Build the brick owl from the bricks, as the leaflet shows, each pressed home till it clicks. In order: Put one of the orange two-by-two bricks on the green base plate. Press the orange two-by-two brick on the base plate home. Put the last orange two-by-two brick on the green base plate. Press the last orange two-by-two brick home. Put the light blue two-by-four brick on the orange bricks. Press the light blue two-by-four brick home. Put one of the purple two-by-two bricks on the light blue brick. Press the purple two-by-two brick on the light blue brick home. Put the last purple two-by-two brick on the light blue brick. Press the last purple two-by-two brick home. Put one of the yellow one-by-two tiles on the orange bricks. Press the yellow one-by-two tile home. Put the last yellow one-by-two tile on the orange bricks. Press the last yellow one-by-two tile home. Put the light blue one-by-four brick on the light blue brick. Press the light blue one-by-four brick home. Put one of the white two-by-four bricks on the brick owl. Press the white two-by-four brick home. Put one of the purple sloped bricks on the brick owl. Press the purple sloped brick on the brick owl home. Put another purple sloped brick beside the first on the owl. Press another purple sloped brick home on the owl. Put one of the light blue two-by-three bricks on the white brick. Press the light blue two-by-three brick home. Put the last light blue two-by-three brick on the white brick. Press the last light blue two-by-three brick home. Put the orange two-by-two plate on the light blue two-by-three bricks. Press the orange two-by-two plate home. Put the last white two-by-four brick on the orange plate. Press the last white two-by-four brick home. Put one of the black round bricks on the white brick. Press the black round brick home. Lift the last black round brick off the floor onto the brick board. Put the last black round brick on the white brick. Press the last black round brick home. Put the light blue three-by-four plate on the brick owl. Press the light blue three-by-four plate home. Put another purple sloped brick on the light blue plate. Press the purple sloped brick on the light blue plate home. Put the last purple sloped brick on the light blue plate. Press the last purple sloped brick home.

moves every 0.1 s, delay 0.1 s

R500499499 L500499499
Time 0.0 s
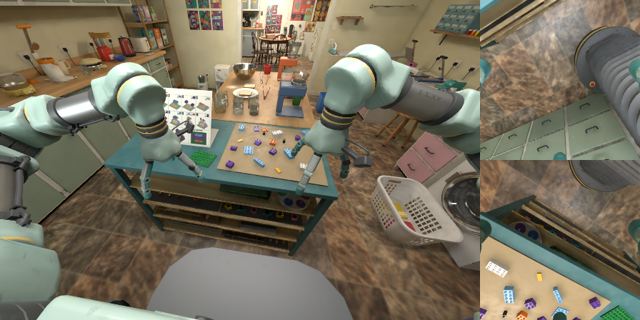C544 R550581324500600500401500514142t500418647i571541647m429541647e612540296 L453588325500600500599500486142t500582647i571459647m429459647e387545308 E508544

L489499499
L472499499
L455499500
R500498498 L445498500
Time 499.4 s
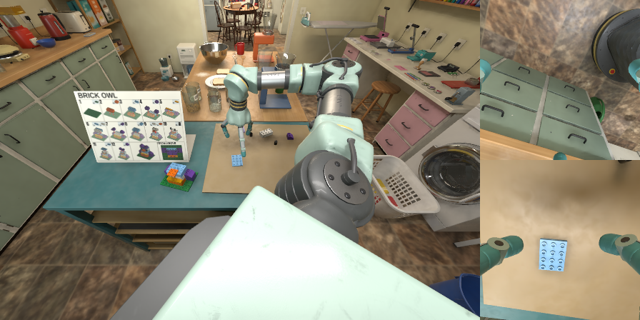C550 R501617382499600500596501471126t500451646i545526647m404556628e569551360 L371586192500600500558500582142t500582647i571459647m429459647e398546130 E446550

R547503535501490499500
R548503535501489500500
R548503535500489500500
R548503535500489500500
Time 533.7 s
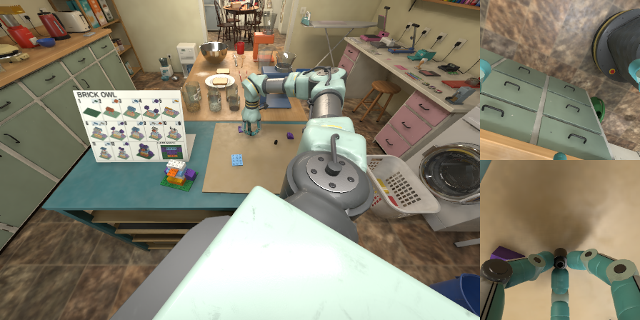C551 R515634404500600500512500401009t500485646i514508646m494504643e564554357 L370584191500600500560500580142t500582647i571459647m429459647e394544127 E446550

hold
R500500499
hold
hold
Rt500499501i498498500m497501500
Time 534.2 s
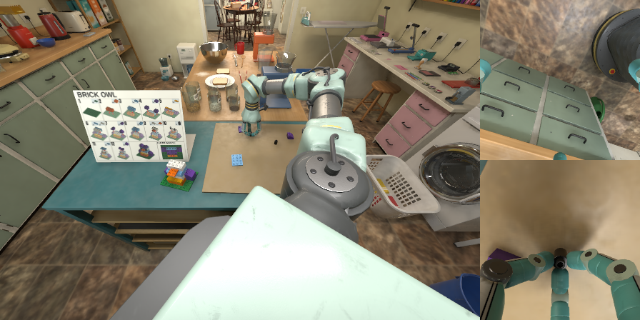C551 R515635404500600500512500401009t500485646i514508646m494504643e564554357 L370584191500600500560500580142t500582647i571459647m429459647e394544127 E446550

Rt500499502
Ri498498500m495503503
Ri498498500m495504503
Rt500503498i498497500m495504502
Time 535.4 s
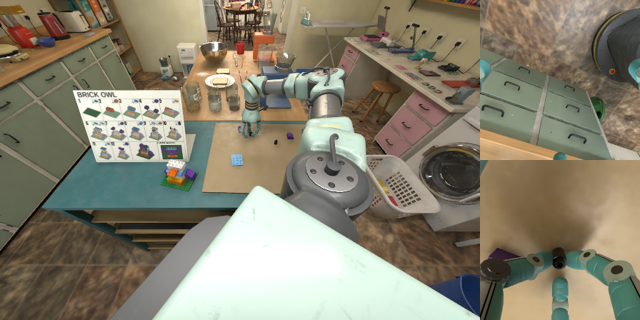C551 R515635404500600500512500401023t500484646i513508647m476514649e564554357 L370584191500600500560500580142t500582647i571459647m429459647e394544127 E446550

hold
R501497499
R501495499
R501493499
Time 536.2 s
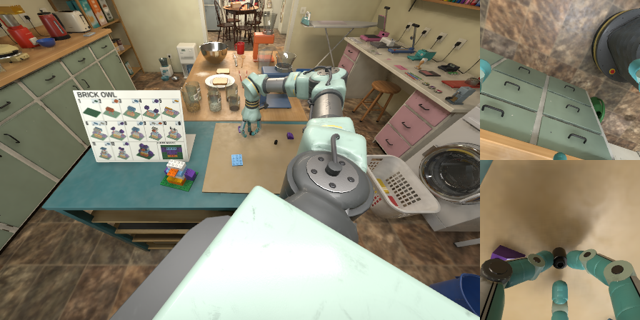C551 R515632404500600500512500401026t500484646i513508647m473515650e565553357 L370584191500600500560500580142t500582647i571459647m429459647e394544127 E446550

hold
R500497499
hold
hold
R500502499t500501501i497498499m484509502
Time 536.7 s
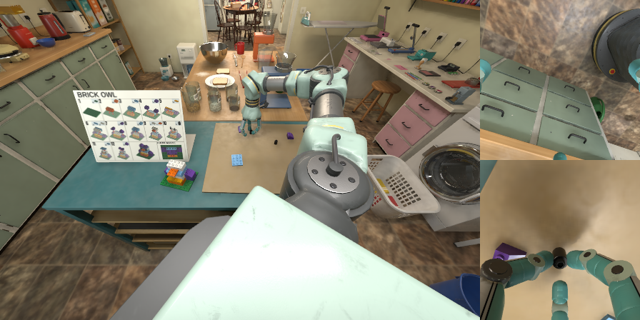C551 R515631404500600500512500401026t500484646i513508647m473515650e565553357 L370584191500600500560500580142t500582647i571459647m429459647e394544127 E446550

R500505499i496496498
R501507498t500502500i495495497m484509501
R501507498t500504498i494494496m484509499
R501506499t500505496i494493495m484509498
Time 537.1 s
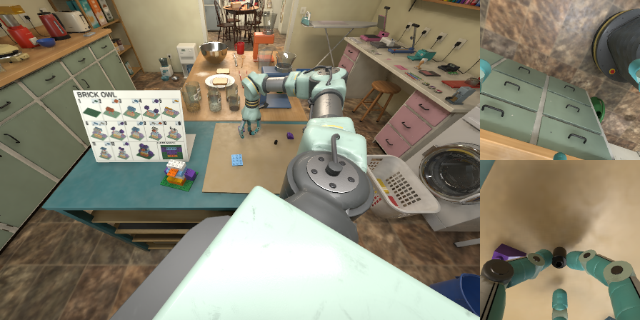C551 R515633404500600500512500401039t500483648i512508647m456525652e564554357 L370584191500600500560500580142t500582647i571459647m429459647e394544127 E446550

R501504499t500507495i494492496m484509497
hold
hold
Rt500502501i501499501m485509494
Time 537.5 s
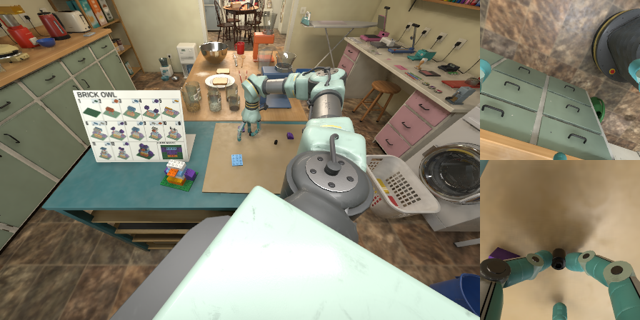C551 R515634404500600500512500401051t500483646i511508646m439535649e564554357 L370584191500600500560500580142t500582647i571459647m429459647e394544127 E446550

Rt500503502i501498501m485509494
Rt500504501i501496500m485509493
Rt500506499i499494498m485509491
Rt500506497i497493497m486508491
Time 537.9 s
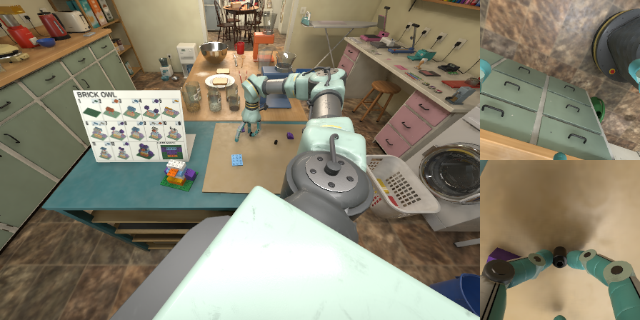C551 R515634404500600500512500401065t500484649i514508648m423545642e564554357 L370584191500600500560500580142t500582647i571459647m429459647e394544127 E446550

Rt500506495i494492495m488507490
Rt500505494i492492495m496502498
Rt500504494i490491494m492505493
Rt500505494i489491493m493504494
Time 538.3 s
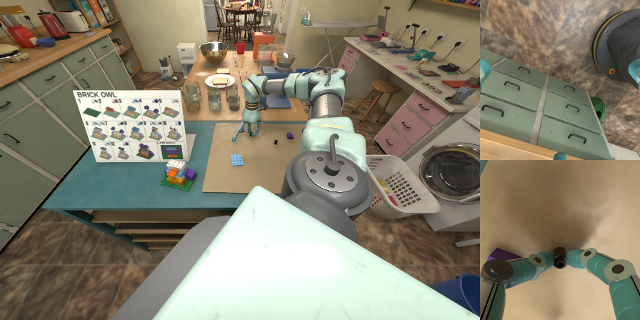C551 R515634404500600500512500401074t500485645i514508647m410552634e564554357 L370584191500600500560500580142t500582647i571459647m429459647e394544127 E446550

Rt500505497i487491493m494504494
Rt500507500
Rt500511500i490490494
Rt500511499i495489495
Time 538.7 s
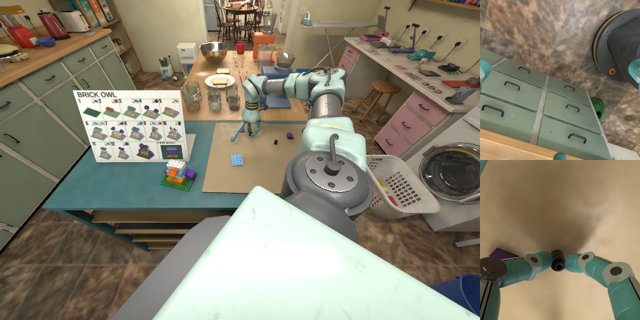C551 R515634404500600500512500401078t500483646i508508645m403556627e564554357 L370584191500600500560500580142t500582647i571459647m429459647e394544127 E446550

Rt500511499i499487497
hold
hold
hold
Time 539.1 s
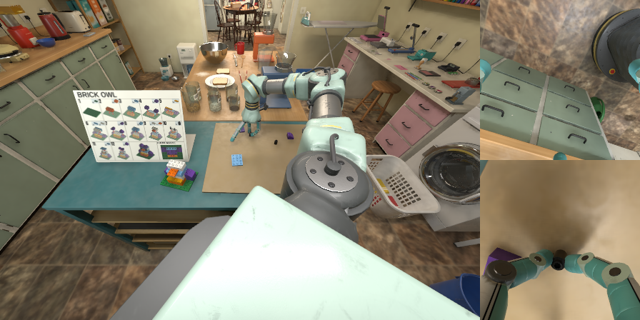C551 R515634404500600500512500401078t500484650i510508647m403556627e564554357 L370584190500600500560500580142t500582647i571459647m429459647e394544127 E446550

hold
hold
R500498500
R500495500
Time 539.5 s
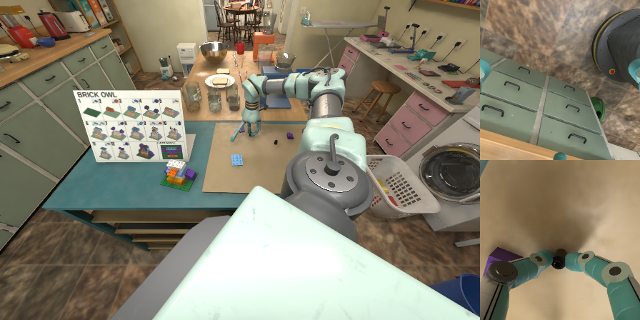C551 R515634404500600500512500401078t500484650i510508647m403556627e564554357 L370584191500600500560500580142t500582647i571459647m429459647e394544127 E446550

R500492500
R501488499
R501484498
R501481498
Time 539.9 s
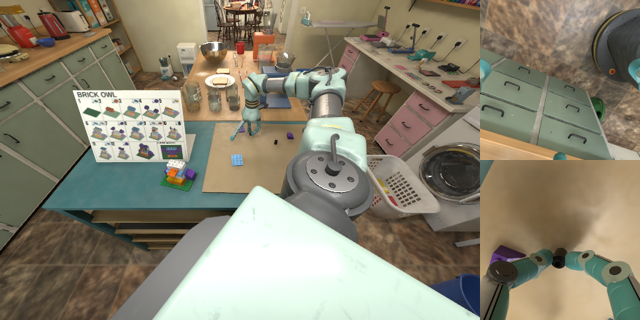C551 R515631404500600500512500401079t500484650i512507647m403556627e565553356 L370584191500600500560500580142t500582647i571459647m429459647e394544127 E446550

R501478498
R500478499
R500483499
hold
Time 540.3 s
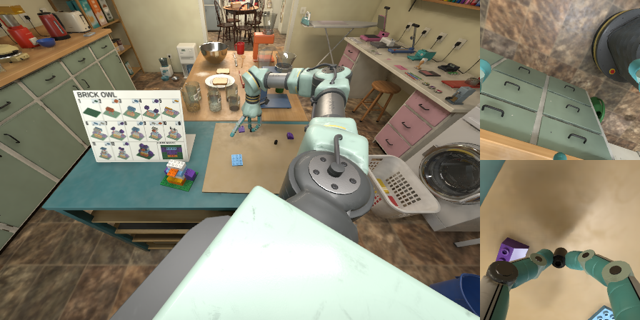C551 R515625404500600500512500401079t500484650i512507647m403556627e566552356 L370584191500600500560500580142t500582647i571459647m429459647e394544127 E446550

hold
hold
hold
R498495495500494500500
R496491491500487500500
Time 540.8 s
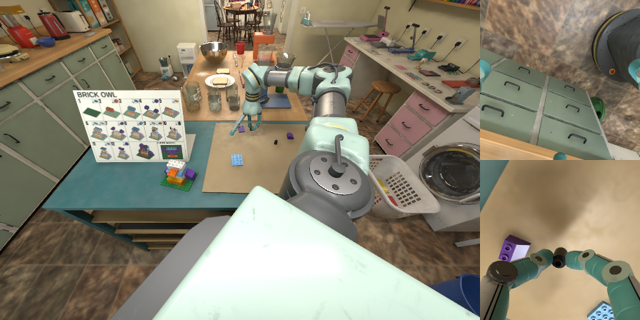C551 R515624403500600500513500401079t500484650i512507647m403556627e566552356 L370584191500600500560500580142t500582647i571459647m429459647e394544127 E446550

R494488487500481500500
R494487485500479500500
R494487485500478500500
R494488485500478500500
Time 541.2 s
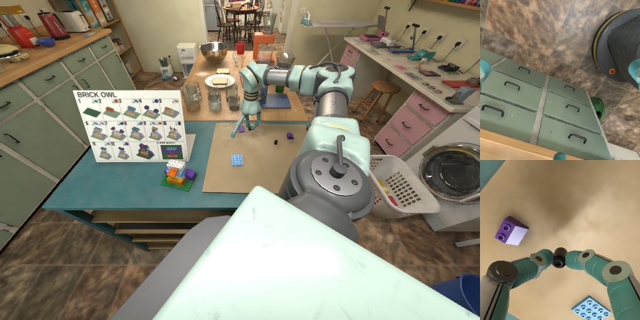C551 R513621400500600500534500406072t500490647i509500645m403556627e567551355 L370584190500600500560500580142t500582647i571459647m429459647e394544127 E446550

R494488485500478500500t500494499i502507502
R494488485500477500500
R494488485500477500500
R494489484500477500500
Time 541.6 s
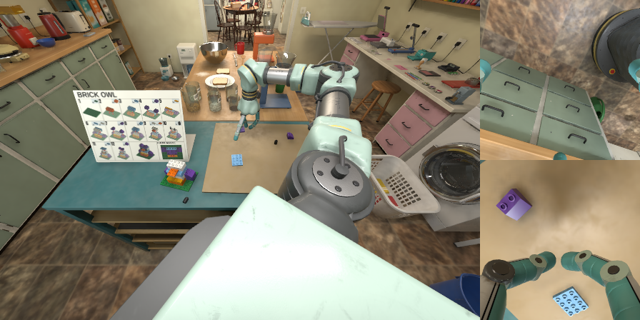C551 R511618395500600500556500417077t500485646i511506646m403556627e569550355 L370584191500600500560500580142t500582647i571459647m429459647e394544127 E446550

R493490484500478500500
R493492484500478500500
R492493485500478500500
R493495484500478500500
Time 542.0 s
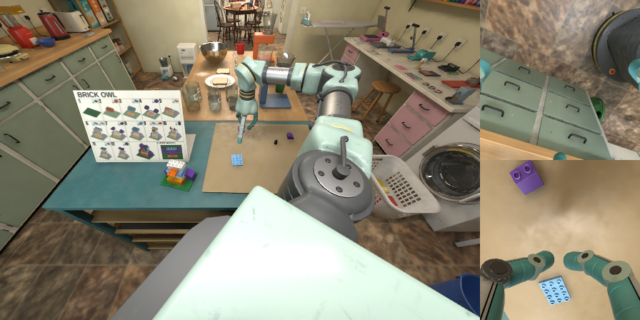C551 R509615391500600500574500433078t500484646i511507647m403556627e569550355 L370584191500600500560500580142t500582647i571459647m429459647e394544127 E446550

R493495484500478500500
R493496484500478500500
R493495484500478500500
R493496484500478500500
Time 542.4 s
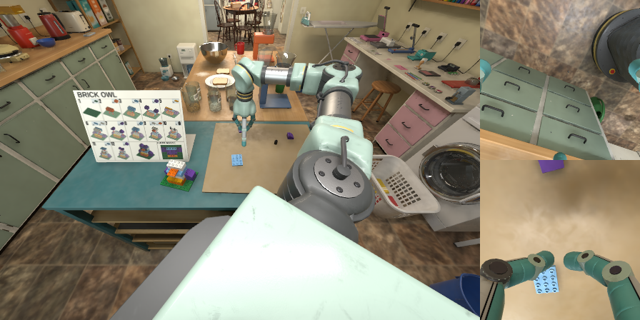C551 R506614386500600501588500452078t500484646i511507647m403556627e569550355 L370584191500600500560500580142t500582647i571459647m429459647e394544127 E446550

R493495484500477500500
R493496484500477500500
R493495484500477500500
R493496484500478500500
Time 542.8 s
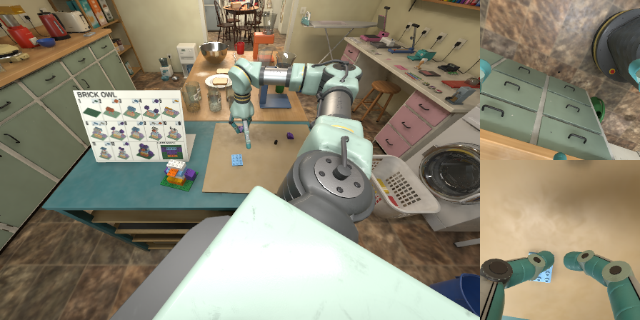C551 R504613381500600501597500476078t500484646i511507647m403556627e569550355 L370584191500600500560500580142t500582647i571459647m429459647e394544127 E446550

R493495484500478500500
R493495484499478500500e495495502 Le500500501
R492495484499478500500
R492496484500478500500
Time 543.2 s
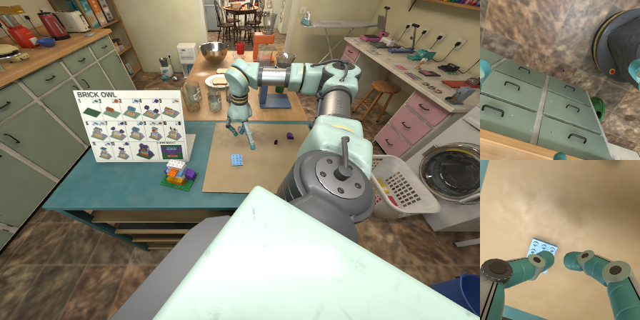C551 R501612376500600500600500499078t500484646i511507647m403556627e568549355 L370584191500600500560500580142t500582647i571459647m429459647e394544128 E446550

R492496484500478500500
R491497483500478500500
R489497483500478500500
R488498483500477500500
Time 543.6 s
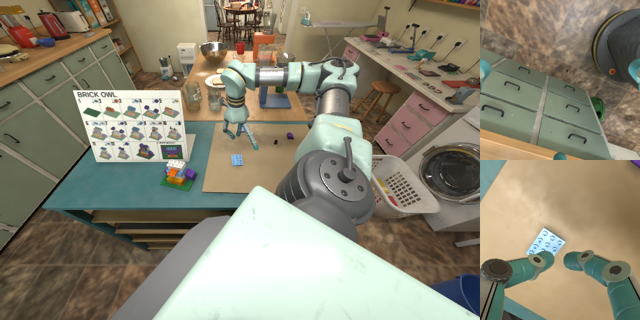C551 R498611372500600500597500523078t500484646i511507647m403556627e567548356 L370584191500600500560500580142t500582647i571459647m429459647e394544128 E446550

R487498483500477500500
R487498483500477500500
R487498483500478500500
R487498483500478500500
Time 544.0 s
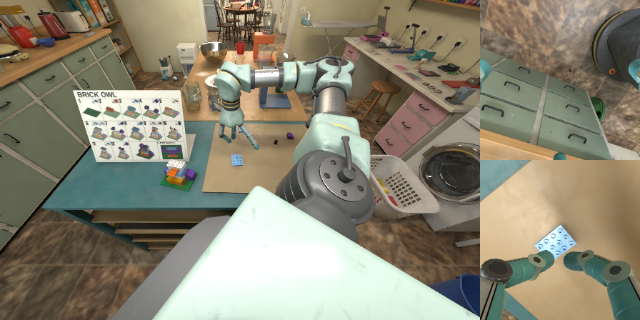C551 R494611367500600501588499547078t500484646i511507647m403556627e563548357 L370584191500600500560500580142t500582647i571459647m429459647e394544128 E446550

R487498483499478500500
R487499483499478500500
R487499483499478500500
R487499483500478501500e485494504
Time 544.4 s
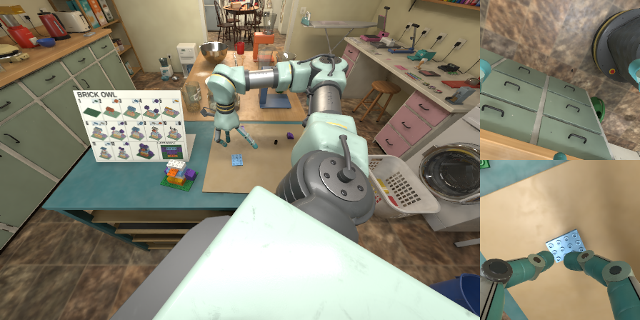C551 R489611361500600500575500566078t500484646i511507647m403556627e560547359 L370584191500600500560500580142t500582647i571459647m429459647e394544128 E446550

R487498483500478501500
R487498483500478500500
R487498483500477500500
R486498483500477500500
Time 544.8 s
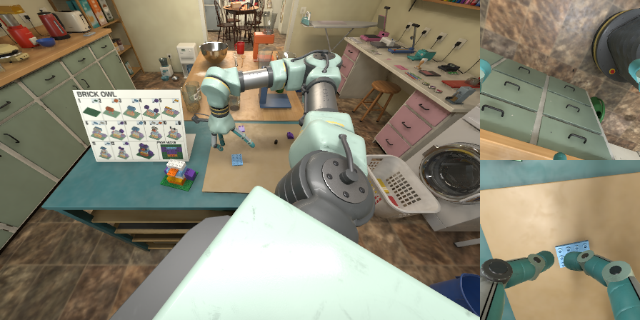C551 R485611356500600500557500582078t500484646i511507647m403556627e555545360 L370583190500600500560500580142t500582647i571459647m429459647e394544128 E446550

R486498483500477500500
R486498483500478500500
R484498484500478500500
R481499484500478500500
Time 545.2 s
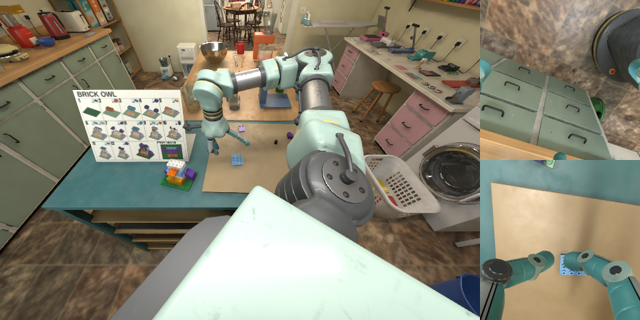C551 R480610351500600500535500594078t500484646i511507647m403556627e549543361 L370583191500600500560500580142t500582647i571459647m429459647e394544128 E446550

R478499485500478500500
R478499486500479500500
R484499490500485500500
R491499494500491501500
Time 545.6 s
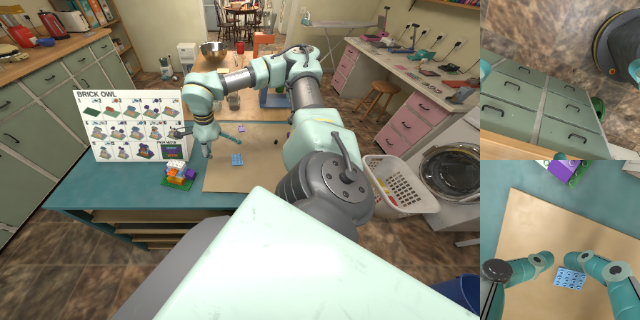C551 R473610347500600500513500599078t500484646i511507647m403556627e541542363 L370583191500600500560500580142t500582647i571459647m429459647e394544128 E446550

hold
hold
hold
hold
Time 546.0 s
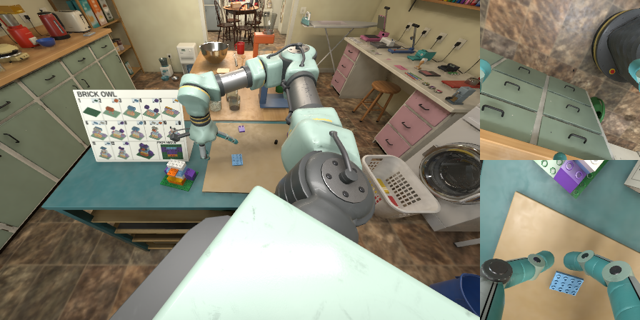C551 R472610347500600500510500600078t500484646i511507647m403556627e541542363 L370583190500600500560500580142t500582647i571459647m429459647e394544128 E446550

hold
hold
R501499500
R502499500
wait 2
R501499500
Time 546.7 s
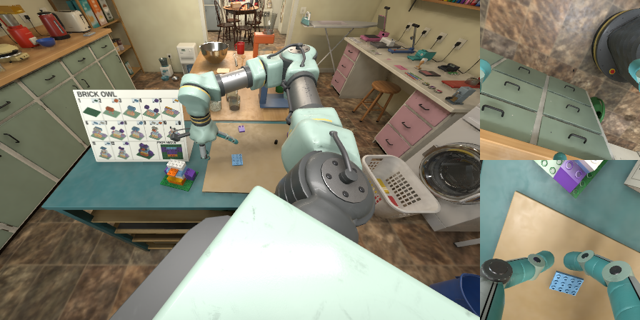C551 R473610347500600500510500600078t500484646i511507647m403556627e541542363 L370583191500600500560500580142t500582647i571459647m429459647e394544128 E446550

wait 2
R493499496500493500500
R485499492500486500500
R479499488500481500500
R476499487500479500500
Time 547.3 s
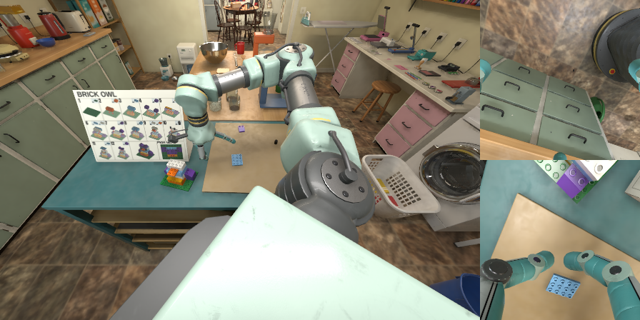C551 R469610345500600500499500600078t500484646i511507647m403556627e536541363 L370583191500600500560500580142t500582647i571459647m429459647e394544128 E446550

R475498486500478500500
R475498486500477500500
R476499486500477500500
R476499486500478500500
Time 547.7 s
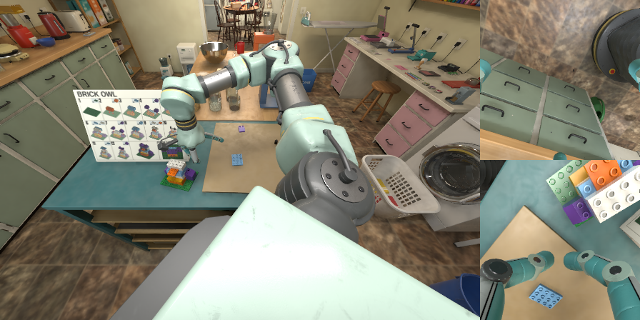C551 R461610341500600500475500597078t500484646i511507647m403556627e527540363 L370583191500600500560500580142t500582647i571459647m429459647e394544128 E446550

R474500488499478499500
R471500491498478499500
R465501497496478497500
R461503501495479496500
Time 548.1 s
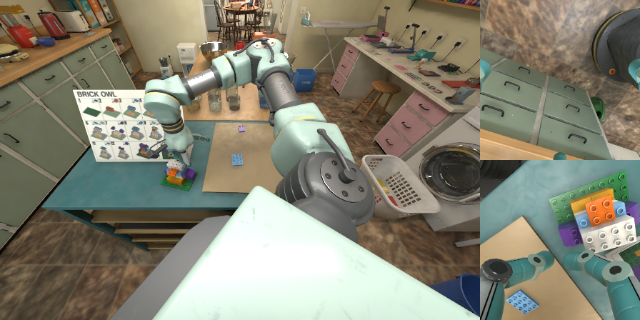C551 R452611338502600499452502588078t500484646i511507647m403556627e516539362 L370583190500600500560500580142t500582647i571459647m429459647e394544128 E446550

R457503504494480495500
R457503506494480495500
R459505506494480495500
R464507506494482496500
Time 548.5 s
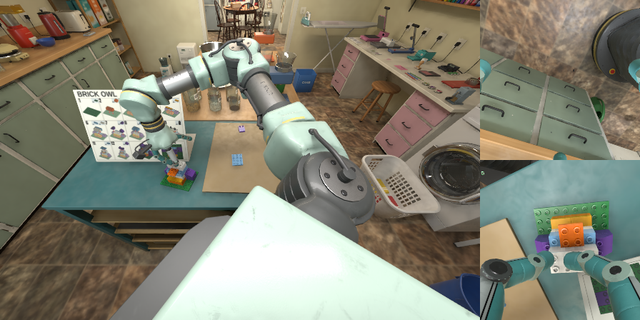C551 R438612340509599493435511575078t500484646i511507647m403556627e501538358 L370583190500600500560500580142t500582647i571459647m429459647e394544127 E446550

R474512505496487497500
R485515504
R494513503
hold
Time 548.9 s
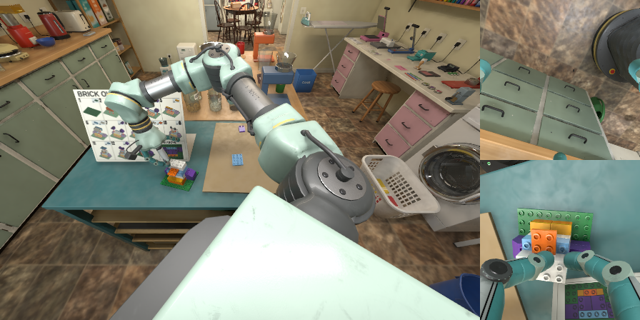C551 R432616341513599490427516567078t500484646i511507647m403556627e493541355 L370583190500600500560500580142t500582647i571459647m429459647e395544128 E446550

hold
hold
hold
R504492499502504503500
R506484498505508505500
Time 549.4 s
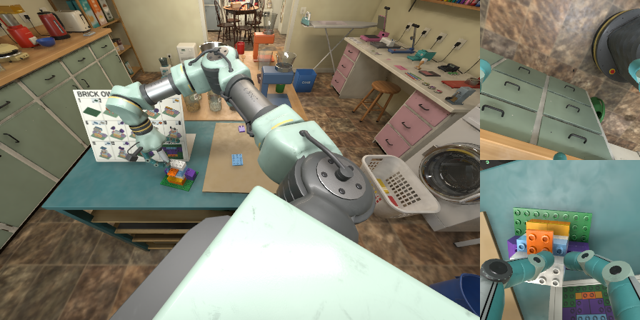C551 R431617341512599491427515567078t500484646i511507647m403556627e493541355 L370583190500600500560500580142t500582647i571459647m429459647e395544127 E446550

R509477498507512508500
R512474498508515509500
R519476502507518508500
R525479506505519506500
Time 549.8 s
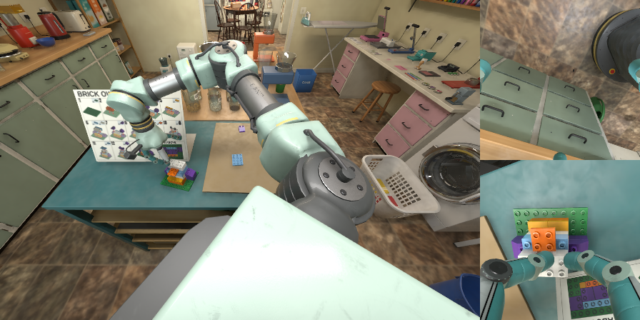C551 R434611341504600497435505576078t500484646i511507647m403556627e501537358 L370583190500600500560500580142t500582647i571459647m429459647e395544127 E446550

R531485511503520503500
R535489514501521501500
R538491516500522500500
R540491517500522500500
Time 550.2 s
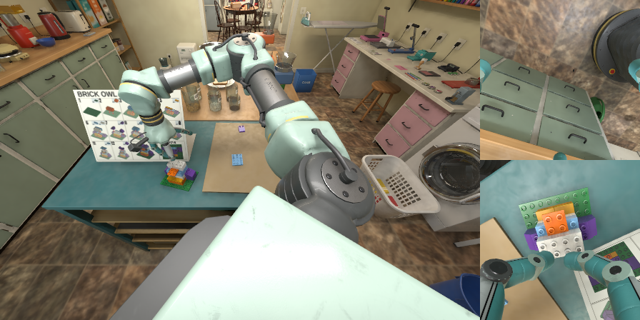C551 R442606344500600500454500589078t500484646i511507647m403556627e512536361 L370583190500600500560500580142t500582647i571459647m429459647e395544128 E446550

R540491517500522500500
R540491517500522500500
R539491517500522500500
R539491517500522500500
